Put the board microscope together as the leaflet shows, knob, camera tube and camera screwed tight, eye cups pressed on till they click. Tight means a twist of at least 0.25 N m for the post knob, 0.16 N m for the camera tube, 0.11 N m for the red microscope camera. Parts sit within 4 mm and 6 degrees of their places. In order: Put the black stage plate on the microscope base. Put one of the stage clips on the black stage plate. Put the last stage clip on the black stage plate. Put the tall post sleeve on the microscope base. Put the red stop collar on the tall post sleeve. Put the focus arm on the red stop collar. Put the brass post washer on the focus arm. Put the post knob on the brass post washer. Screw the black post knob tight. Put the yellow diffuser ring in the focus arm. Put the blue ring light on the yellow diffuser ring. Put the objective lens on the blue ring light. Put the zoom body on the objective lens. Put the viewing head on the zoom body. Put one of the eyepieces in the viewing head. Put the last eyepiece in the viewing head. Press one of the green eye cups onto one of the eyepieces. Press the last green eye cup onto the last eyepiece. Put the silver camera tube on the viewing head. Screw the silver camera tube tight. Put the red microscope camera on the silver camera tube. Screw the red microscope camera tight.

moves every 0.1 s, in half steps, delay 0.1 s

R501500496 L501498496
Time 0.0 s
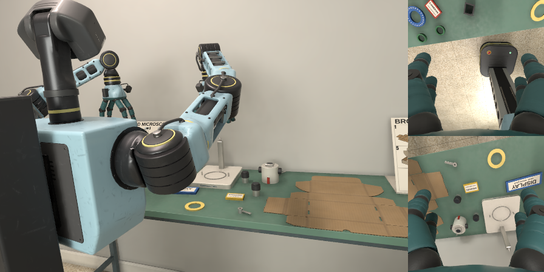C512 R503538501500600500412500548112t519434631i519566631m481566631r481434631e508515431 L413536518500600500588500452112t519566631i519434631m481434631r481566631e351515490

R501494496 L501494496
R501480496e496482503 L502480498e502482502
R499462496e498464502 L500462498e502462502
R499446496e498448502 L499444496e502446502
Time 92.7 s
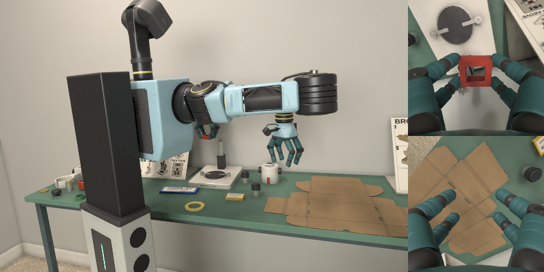C512 R563577491500600500449500586050t519467631i519533631m481533631r481468631e560516414 L498571590499600498417500555037t519526630i519473631m481473631r481526631e422510586

L560480538503468497500
L535488523503480497500
hold
hold
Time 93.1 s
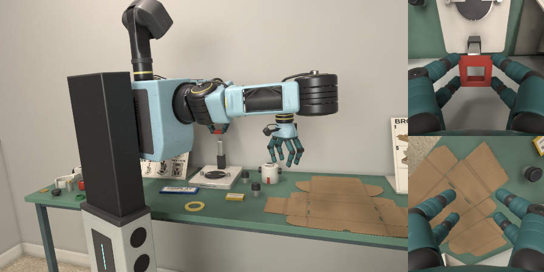C512 R563577491500600500449500586050t519467631i519533631m481533631r481468631e560516414 L510568597499600498407500537037t519526630i519473631m481473631r481526631e436510582

hold
hold
hold
hold
L496498501
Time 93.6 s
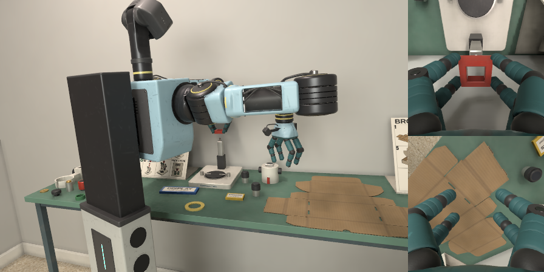C512 R563577491500600500449500586050t519467631i519533631m481533631r481468631e560516414 L511567598500600499406500535037t519526630i519473631m481473631r481526631e436510581

hold
hold
L496500501
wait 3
L497514497
L496530495
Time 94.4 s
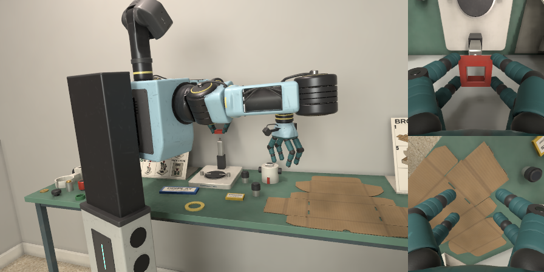C512 R563577491500600500449500586050t519467631i519533631m481533631r481468631e560516414 L511568598500600499406500535037t519526630i519473631m481473631r481526631e436510582

L496540495499502498500
L497538497
L496536498
L496534498
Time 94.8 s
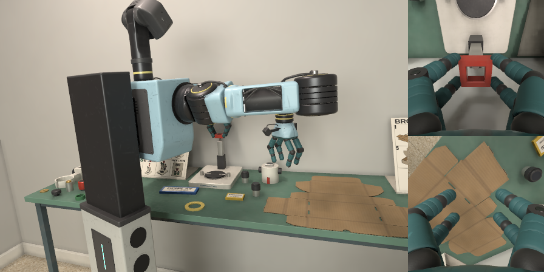C512 R563577491500600500449500586050t519467631i519533631m481533631r481468631e560516414 L511574598500600498406501535037t519526630i519473631m481473631r481526631e436513582

L496542498
L496552498
L497564500e510528497
L497572500e512526495
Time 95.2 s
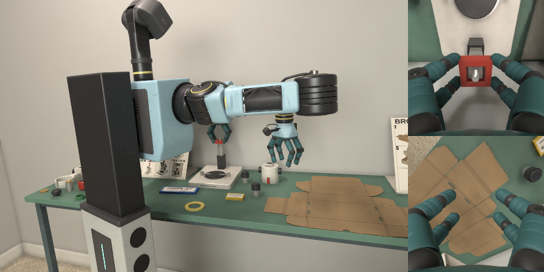C512 R563577491500600500449500586050t519467631i519533631m481533631r481468631e560516414 L511581598500600498406501535037t519526630i519473631m481473631r481526631e436517582

L497566500e513526494
L497554500
L497532500
hold
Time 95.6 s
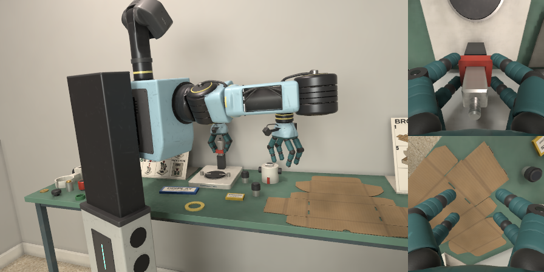C512 R563577491500600500449500586050t519467631i519533631m481533631r481468631e560516414 L511593598500600498407501535037t519526630i519473631m481473631r481526631e438521581

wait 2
Lt500491498i500515496m500515495r500485496
Lt500497499i500505499m500505499r500495499
Lt500501500i500499500m500499500r500501500
Lt500503500i500497500m500497500r500503500
Lt500505500i500495500m500495500r500505500
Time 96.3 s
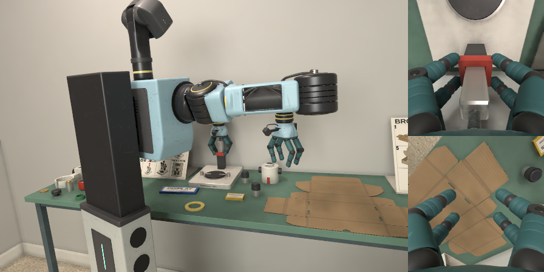C512 R563577491500600500449500586050t519467631i519533631m481533631r481468631e560516414 L511595598500600498407501535039t519527630i519472631m481472631r481527631e438522581

Lt500509500i500492500m500491500r500509500
Li500494500m500493500r500507500
Lm500496500
hold
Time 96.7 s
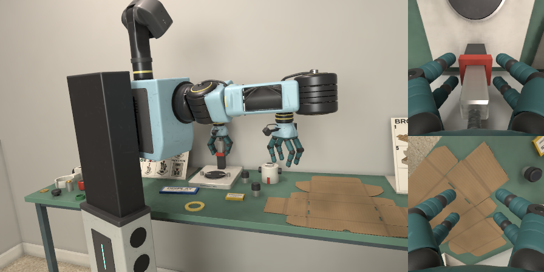C512 R563577491500600500449500586050t519467631i519533631m481533631r481468631e560516414 L511595598500600498407501535053t519535631i519465631m481465631r481534631e438522581

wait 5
L496496498
L496480498
L497460500
L497448500
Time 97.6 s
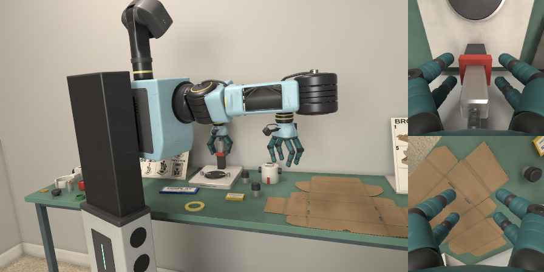C512 R563577491500600500449500586050t519467631i519533631m481533631r481468631e560516414 L511594598500600498406501535056t519536631i519464631m481464631r481536631e438522582

L497446500
L497462500
hold
hold
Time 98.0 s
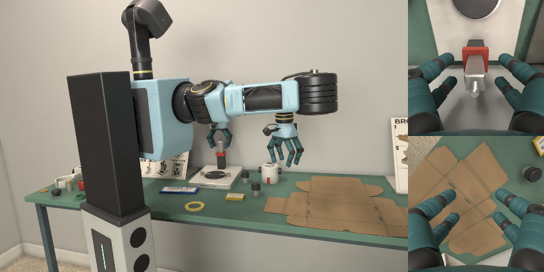C512 R563577491500600500449500586050t519467631i519533631m481533631r481468631e560516414 L511585598501600499407501535056t519536631i519464631m481464631r481536631e436518582

hold
L488488476500494500500
L478474451500488500500m500499500
L462458425500480500500e456468516
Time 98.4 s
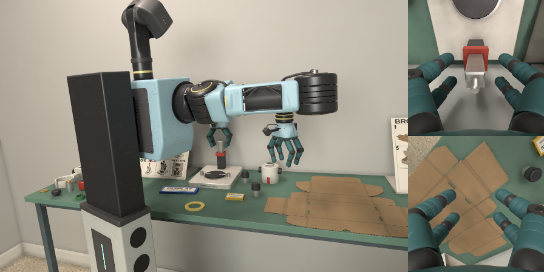C512 R563577491500600500449500586050t519467631i519533631m481533631r481468631e560516414 L511585597500600498406501535056t519536631i519464631m481464631r481536631e436518582

L443450412500472500500t500500501e442460517
L417454418498468501500e420462519
L395460436498464501500i500499500r500501500
L378474466498466501500
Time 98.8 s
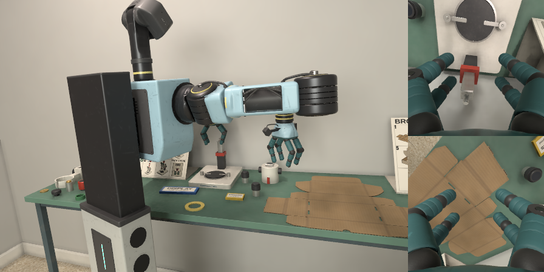C512 R563577491500600500449500586050t519467631i519533631m481533631r481468631e560516414 L502577583501600500402501520056t519537631i519464631m481464631r481536631e425511586

L369486489497466503500
L366496510497470503500
L366502520497470503500t500501500i500499500m500499500r500501500
L367504527498472504500e374512480
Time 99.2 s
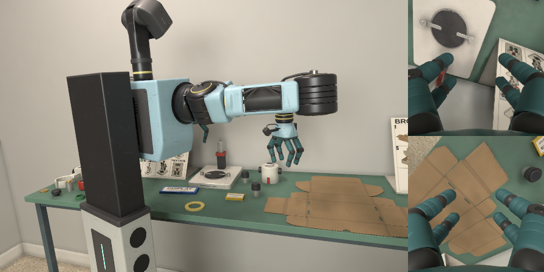C512 R563577491500600500449500586050t519467631i519533631m481533631r481468631e560516414 L480574580502600499400502500057t519536631i519463631m481463631r481537631e404510588

L367506527498472504500e375516468
L368506529500472503500e376524457
L367508527500472503500m500499500e376528444
L365506528500472503500
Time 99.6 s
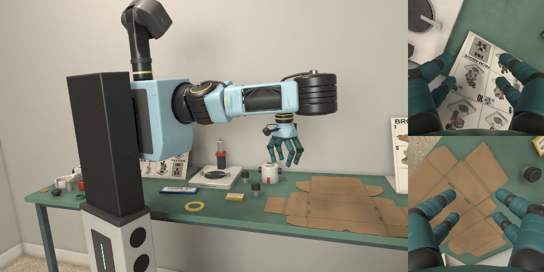C512 R563577491500600500449500586050t519467631i519533631m481533631r481468631e560516414 L457575585501600499402501483058t519537631i519463631m481463631r481537631e380513583

L368506529500472503500
L368506529500472503500
L368506529500472503500t500501500i500499500r500501500
L368506529500472503500
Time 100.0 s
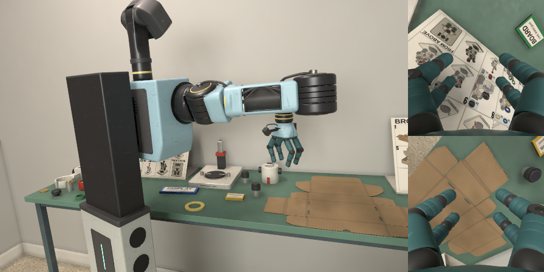C512 R563577491500600500449500586050t519467631i519533631m481533631r481468631e560516414 L434576590501600499406501466058t519537631i519463631m481462631r481537631e360519569

L367506527500472503500
L365506528500472503500e448534408
L365506528500472503500i500499500m500499500r500501500e461534415
L368506529501472504500
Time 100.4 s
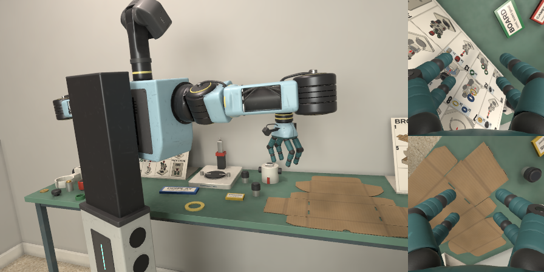C512 R563577491500600500449500586050t519467631i519533631m481533631r481468631e560516414 L411577595501600499413501451060t519538631i519462631m481462631r481538631e347526552

L368508529503472503500
L367506527501472502500
L365506528501472502500t500501500i500499500m500499500r500501500e486512449
L365506528500472503500e492510465
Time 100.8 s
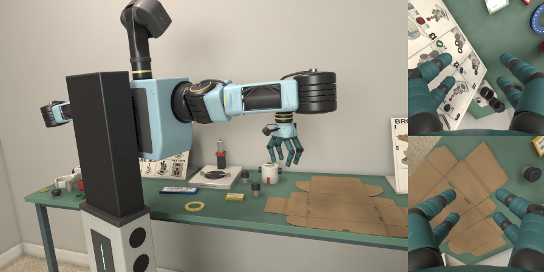C512 R563577491500600500449500586050t519467631i519533631m481533631r481468631e560515414 L388578601501600499423501437060t519538631i519462631m481462631r481538631e342529539

L367506527501472504500e495508475
L367506527500472503500e496502483
L367504527501472502500t500501500m500499500e498498491
L367504527503472503500e499494498
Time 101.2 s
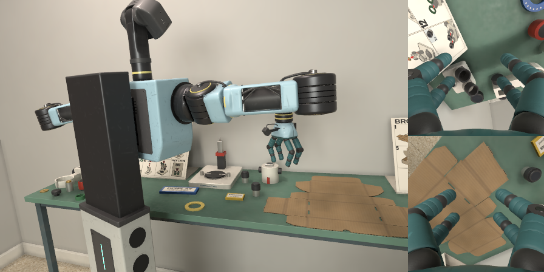C512 R563577491500600500449500586050t519467631i519533631m481533631r481468631e560516414 L364579606501600499434500425061t519539631i519461631m481461631r481539631e341531534

L367506527503472503500e502496512
L368510529503472503500
L372518528503472503500i500499500r500501500
L390544524501474504500
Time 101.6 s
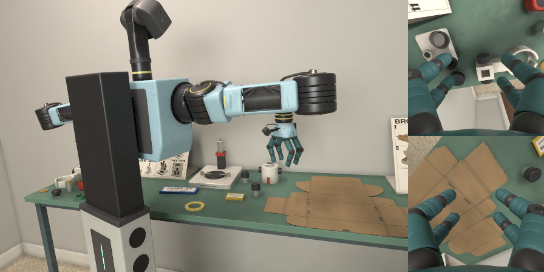C512 R563577491500600500449500586050t519467631i519533631m481533631r481468631e560516414 L341580611502600499448500414062t519540631i519461631m481461631r481539631e341530535

L413568517501478504500
L445576509501484504500
L471566503503490503500
L489542499
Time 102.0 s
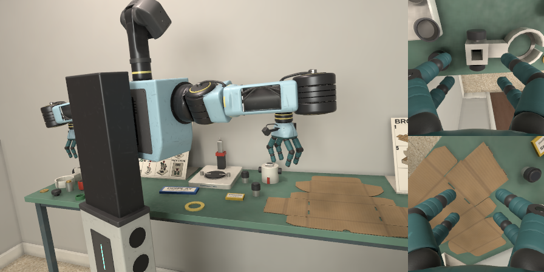C512 R562577491500600500449500586050t519467631i519533631m481533631r481468631e560516414 L325591615501600499461500408063t519540631i519460631m481461631r481540631e343530541

hold
hold
hold
hold
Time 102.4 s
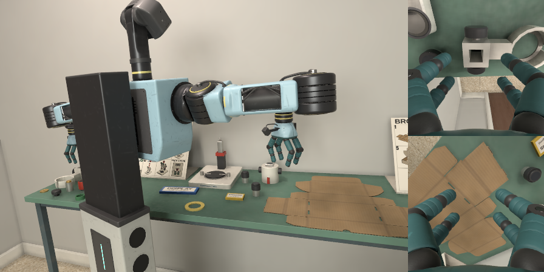C512 R563577491500600500449500586050t519467631i519533631m481533631r481468631e560516414 L323596615500600500462500407063t519540631i519460631m481461631r481540631e343531542

hold
L502498499
L503498497
hold
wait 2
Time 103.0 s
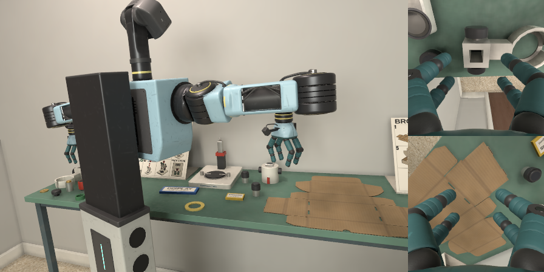C512 R563577491500600500449500586050t519467631i519533631m481533631r481468631e560516414 L324596615500600500462500407063t519540631i519460631m481461631r481540631e343531542

L502516496500498500500
L503536495e503516500
L503552495
L501554494
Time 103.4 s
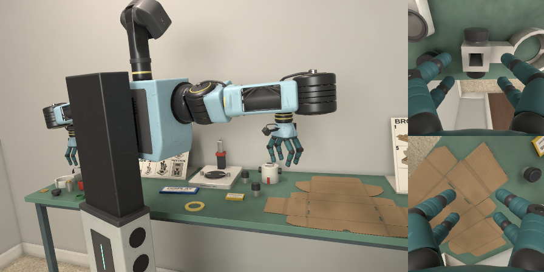C512 R563577491500600500449500586050t519467631i519533631m481533631r481468631e560516414 L324600615500600500463500407063t519540631i519460631m481461631r481540631e343532542

L499548496
L500538497
L500522497
hold
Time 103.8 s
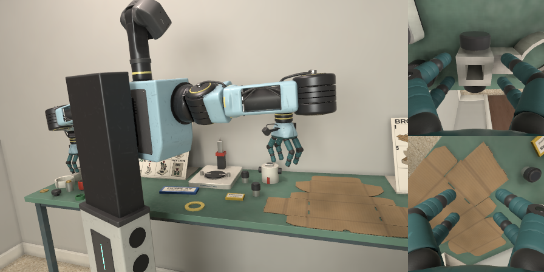C512 R563577491500600500449500586050t519467631i519533631m481533631r481468631e560516414 L324609614500600500463500407063t519540631i519460631m481461631r481540631e344534543

hold
hold
Lt500496500i500505500m500505500r500495500
hold
Lt500495500i500505500m500505500r500495500
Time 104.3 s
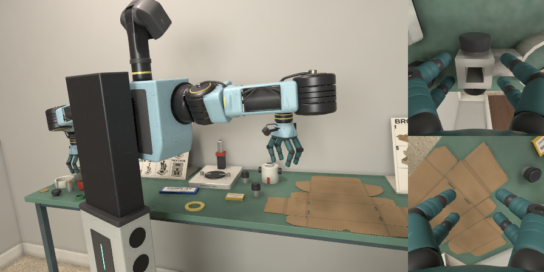C512 R563577491500600500449500586050t519467631i519533631m481533631r481468631e560516414 L324609614500600500463500407060t519538631i519462631m481462631r481538631e344534543

Lt500495500i500505500m500505500r500495500
Lt500495500i500505500m500505500r500495500
Lt500495500i500505500m500505500r500495500
Lt500495500i500505500m500505500r500495500
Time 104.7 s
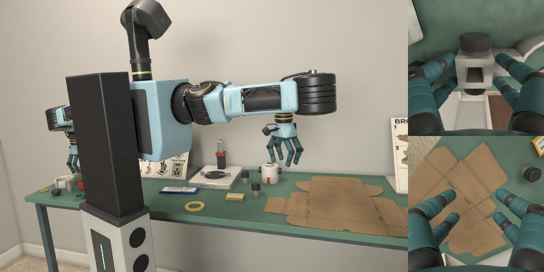C512 R563577491500600500449500586050t519467631i519533631m481533631r481468631e560516414 L324609614500600500463500407048t519532631i519467631m481468631r481533631e344534543

Lt500494500i500501500m500501500r500495500
Lt500494500i500499500m500499500r500495500
Lt500499500i500501500m500502500r500499500
Lt500491497i500516496m500517496r500487497
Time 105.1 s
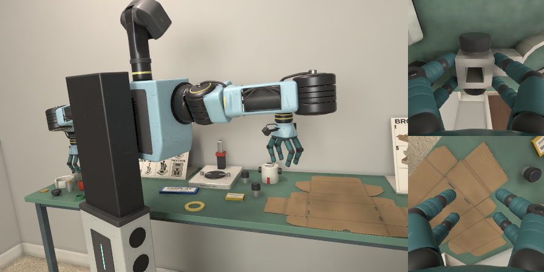C512 R563577491500600500449500586050t519467631i519533631m481533631r481468631e560516414 L324609614500600500463500407044t519528632i519468631m481468631r481528631e344534543

Lt500483493i500531490m500531490r500474491
Lt500476490i500538484m500539484r500465485
Lt500476491i500536485m500537485
Lt500477492i500536486
hold
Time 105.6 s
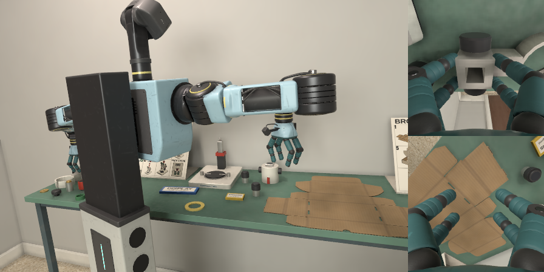C512 R563577491500600500449500586050t519467631i519533631m481533631r481468631e560516414 L324609614500600500463500407040t519527630i519471630m481471631r481527631e344534543

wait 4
L500490497
L500478497
L500464497
L500452497
L500444497
